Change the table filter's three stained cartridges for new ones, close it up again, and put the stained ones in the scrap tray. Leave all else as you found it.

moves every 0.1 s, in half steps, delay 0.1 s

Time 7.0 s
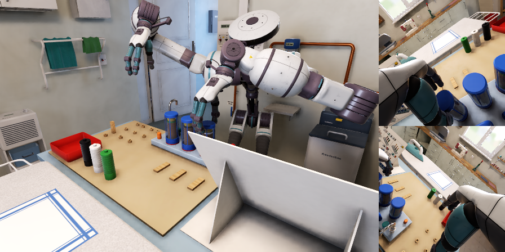C523 R451540507500600500462500408119t521487652i530630654m506630655e435513640 L515580442500600501564500577075t522489654i530394654m505393654e639564439

L502512501
hold
L500502500
hold
hold
Lt500499500i500502500m500502500
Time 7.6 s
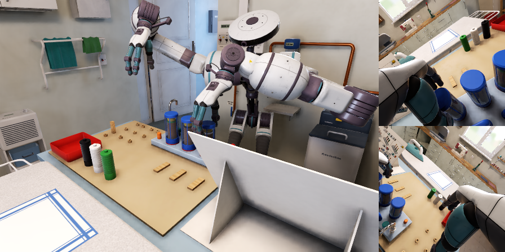C523 R451540507500600500462500408119t521487652i530630654m506630655e435513640 L515583443500600500564500577078t521491653i530393654m506393654e640566439

Lt500496500i500506500m500505500
hold
Lt500496500i500505500m500505500
Lt500496500i500505500m500505500
Li500505500m500505500
Lt500496500i500505500m500505500
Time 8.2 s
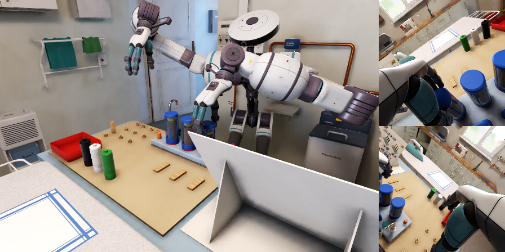C523 R451540507500600500462500408119t521487652i530630654m506630655e435513640 L515583443500600500564500577066t522486653i530401654m506399655e639566439

Lt500496500i500505500m500505500
Lt500496500i500505500m500505500
Lt500501500i500504500m500505500
Li500504500m500505500
Li500504500m500505500
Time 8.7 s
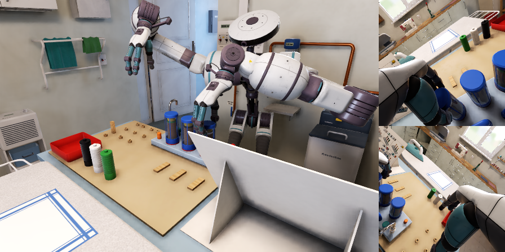C523 R451540507500600500462500408119t521487652i530630654m506630655e435513640 L515583443500600500564500577055t522483654i530408654m506407654e639566439

Li500504500m500505500
Li500499500m500505500
Li500499500m500505500
Lt500496500i500501500m500500499
Lt500492499i500504499m500501499
Lt500489499i500506499m500502499
Li500506499m500504499
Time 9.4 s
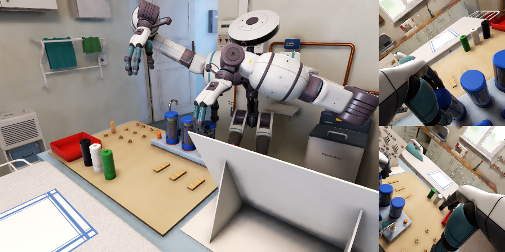C523 R451540507500600500462500408119t521487652i530630654m506630655e435513640 L515583443500600500564500577050t522483653i530411654m506413654e639566439

Lt501487499i500508499m500505499
Lt501476497i500515497m500508498
Lt503465492i500522494m500512496
L500498500t503464492
L500496500t503462491i499524493m501514496
hold
L500494500
L500490500
L500488500
L501486503
L501486503
hold
L501484503
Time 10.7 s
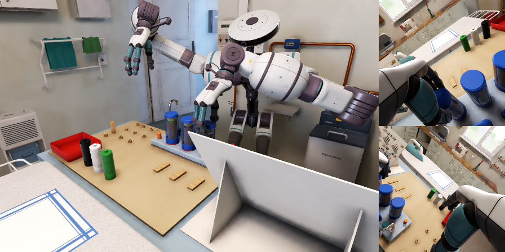C523 R451540506500600500462500408119t521487652i530630654m506630655e435513640 L515583443500600500564500577047t522481654i530413654m506415655e639565439

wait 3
L501488503
L500490500
L500494500e502490501
hold
L501496503
L501496503500496500500
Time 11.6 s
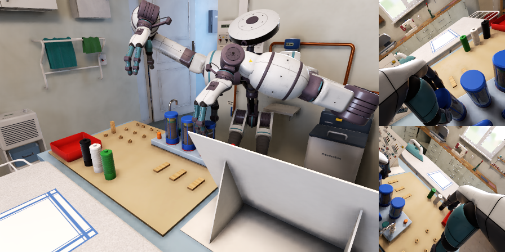C523 R451540507500600500462500408119t521487652i530630654m506630655e435512641 L515583443500600500564500577047t522481654i530413654m506415655e640565439

L499496502500492500500
L502496501500488500500
L502496501500484500500
L500496500500480500500
L500496500500482500500
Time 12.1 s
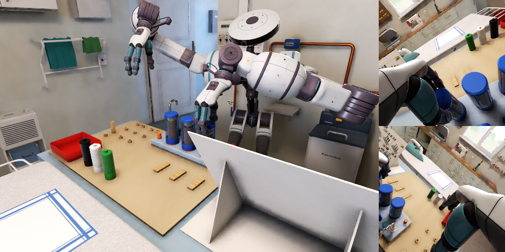C523 R451540507500600500462500408119t521487652i530630654m506630655e435512641 L515583443500600500556500583047t521481654i530413654m506415655e638564439

L502496501498486499500
L502498501498490499500
L502498501500494500500
hold
hold
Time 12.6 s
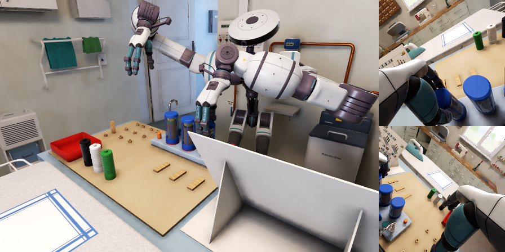C523 R451540507500600500462500408119t521487652i530630654m506630655e435512641 L515583443499600500547500588047t521481654i530413654m506415655e635563439

L500496500500494500500
L500496500500488500500
L502496501500482500500e487486501
L502496501500478500500e489468500
L502496501498476499500e489452500
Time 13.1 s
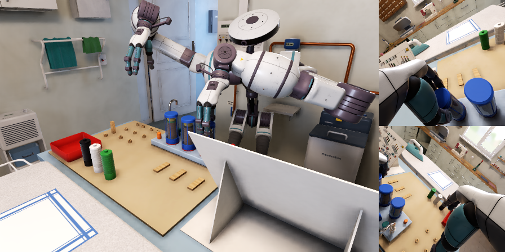C523 R451540507500600500462500408119t521487652i530630654m506630655e435512641 L516583443499600500537500593047t521481654i530413654m506415655e634562439

L502496501498476499500e488446502
L500496500500474500500e488444503
L500496500500474500500e487444505
L500496500500476500500e484446506
L500496500500476500500e486446507
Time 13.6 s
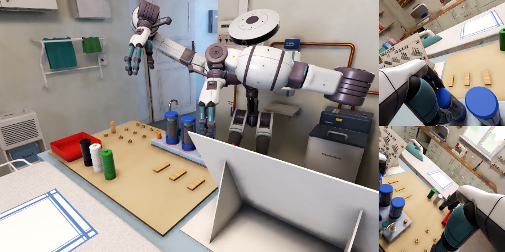C523 R451540507500600500462500408119t521487652i530630654m506630655e435512641 L516583443500600500514500599047t521481654i530413654m506415655e630549440

L501494498500476500500e481448509
Re500500500 L501494498500476500500e483446510
L500494500500474500500e479444513
L500494500500476500500e481446514
L499494502500480500500t505461490m500512495e482458512
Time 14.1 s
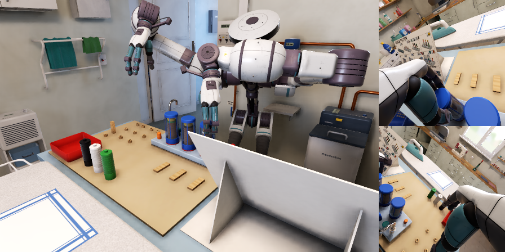C523 R451540507500600500462500408119t521487652i530630654m506630655e435512640 L516583442500600500491500600047t521481654i530413654m506415655e626535442

L499494502500486500500e485470509
Le490482504
L500494500500498500500
hold
hold
